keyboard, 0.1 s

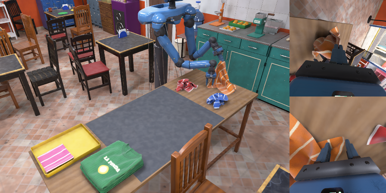R 612 1140 1891, 0 100 0, -100 0 8, 48. L 744 946 2014, 42 76 -49, 46 -65 -61, 2. Base. Camera 1981, -2 56 83, 100 3 0

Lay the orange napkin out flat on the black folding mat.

R> f4 q1 L> x1
